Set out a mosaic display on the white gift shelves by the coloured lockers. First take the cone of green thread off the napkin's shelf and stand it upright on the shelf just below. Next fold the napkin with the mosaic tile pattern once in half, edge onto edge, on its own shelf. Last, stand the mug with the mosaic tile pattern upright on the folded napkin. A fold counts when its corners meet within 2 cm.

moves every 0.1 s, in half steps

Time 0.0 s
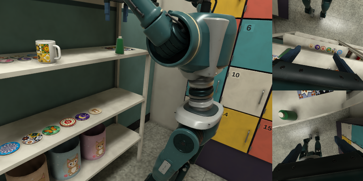C522 R522505546500600500560500580110e595463549 L477503475500600499440500420110e474460402

hold
R496502498501500502500
R492506495503498505500
R483514492507496512500
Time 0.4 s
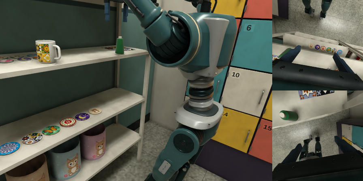C522 R520506545498600502560500580110e595463549 L477503475500600499440500420110e474460402

R474522488510492520500
R466528483513490525500
R461532482516490530500
R458532481517490532500
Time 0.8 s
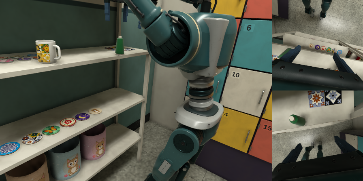C522 R513512542478597512554502584110e598464550 L477503475500600499440500420110e474460402

R457530480517490532500e510502501
R457530480517490532500e506498499
R458530479516488530500
R458530479516488530500
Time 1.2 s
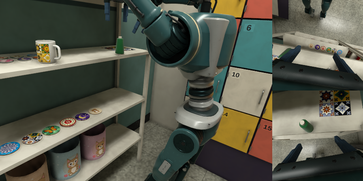C522 R504519537456587521546502589110e599465550 L477503475500600499440500420110e474460402

R458530479517488532500
R461528479516490530500e486516511
R464526480514490527500e481520514
R472518485511492521500
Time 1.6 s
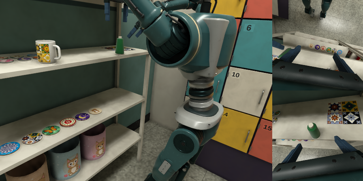C522 R495524533438574526539500592110e595467552 L477503475500600499440500420110e474461402

R482512490507494515500
R491506494504498510500
hold
hold
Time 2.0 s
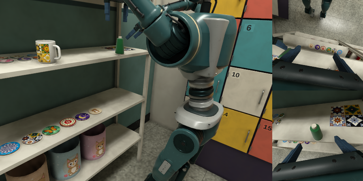C522 R494526532433569527538500593110e594468553 L477503475500600499440500420110e474461402

R498502501500500500478
R490510504
R478518507
R462532512
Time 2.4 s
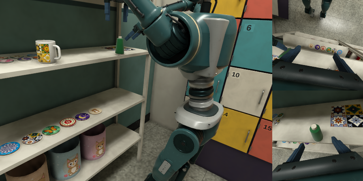C522 R490528533433569527538500593088e591469553 L477503475500600499440500420110e474461402

R450544515
R445550518
R447548517e445520499
R451546516e451518497
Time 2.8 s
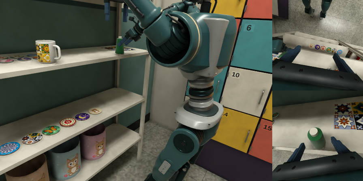C522 R479539536433569527538500593088e580473553 L477503475500600499440500420110e474461402

R458540516
R468534513
R478524509
R489512505
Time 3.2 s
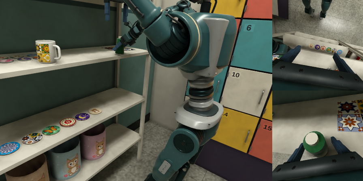C522 R473545539433569527538500593088e572477553 L477503475500600499440500420110e474461402

hold
R500500500
R500500500500500500460
R500500500499500498460
R500500500500500500460
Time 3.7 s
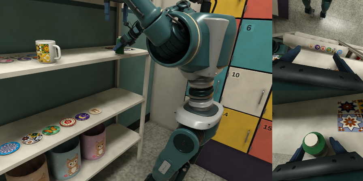C522 R473545539434570527538500593074e572478553 L477503475500600499440500420110e474461402

R500500500500500500460
R500500500500500500460
R500500500500500500460
R499500498500500500490
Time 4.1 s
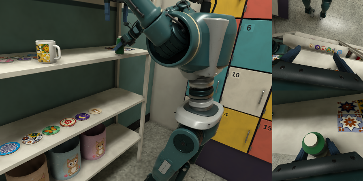C522 R473546539433569527538500593055e572478554 L477503475500600499440500420110e474461402

R499500498500500500490
R502496499500500500490
R506486499
R508472497
R511466495
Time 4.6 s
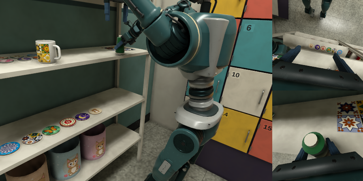C522 R473544539433570527538500593055e573477553 L477503475500600499440500420110e474461402

R511466495
R506480499
R502492499e502490496
Re500494496
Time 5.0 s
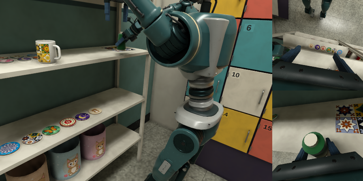C522 R475538538433570527538500593055e576474553 L477503475500600499440500420110e474460402

hold
hold
R515498493
R532500487
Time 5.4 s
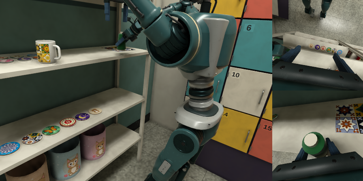C522 R476538538434570527538500593055e576474553 L477503475500600499440500420110e474461402

R556500477
R575506470e546492509
R583528467e541502512
R575554472e522520517
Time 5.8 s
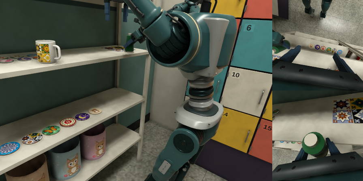C522 R490541532433569527538500593055e585473555 L477503475500600499440500420110e474460402

R550582483e496552528
R525598494500502500500e473578533
R510606501e467586530
R506606501500502500500e469596526
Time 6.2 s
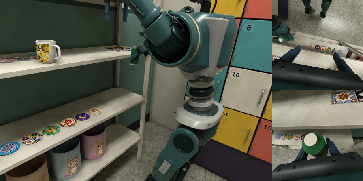C522 R497561529433569528539500592055e581488561 L477503475500600499440500420110e474460402

R501604502500502500500e472594520
R502606503500502500500e478598514
R502606503500502500500e484598508
R502606503e485590502
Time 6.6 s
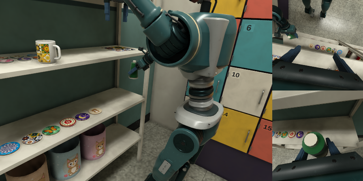C522 R498583530434569529540500592055e576509565 L477503475500600499440500420110e474460402

R500606504500502500500e491592496
R498604508500502500500e499590494
R489602516500504500500e493578488
R478598525e485562483
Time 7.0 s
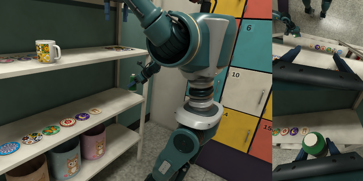C522 R498603531435569530541500591055e574527563 L477503475500600500440500420110e474461402

R464588537499504498500e478550480
R452578548e473538479
R442564558498504501500e466532476
R434552565500506500500e463526474
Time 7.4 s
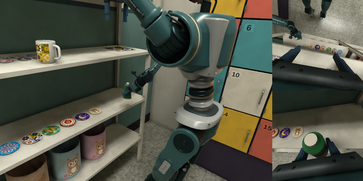C522 R489622540436570532544500590055e568537558 L477503475500600499440500420110e474460402

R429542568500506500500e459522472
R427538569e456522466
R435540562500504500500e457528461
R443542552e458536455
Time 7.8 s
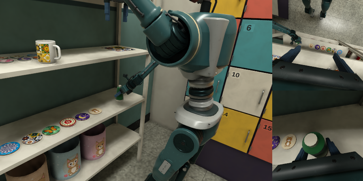C522 R473634556437570534547499588055e559542551 L477503475500600499440500420110e474460402

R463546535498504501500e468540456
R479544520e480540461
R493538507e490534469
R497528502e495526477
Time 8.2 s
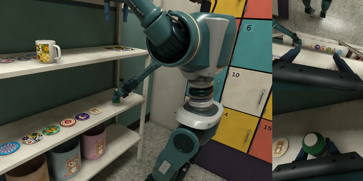C522 R468643561437570535548500587055e554551542 L477503475500600499440500420110e474460402

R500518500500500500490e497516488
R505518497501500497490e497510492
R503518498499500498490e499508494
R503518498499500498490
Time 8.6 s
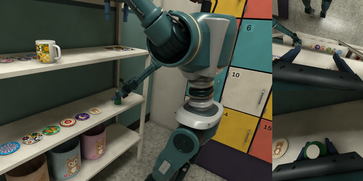C522 R467644561437569535549500587050e554552542 L477503475500600500440500420110e474460402

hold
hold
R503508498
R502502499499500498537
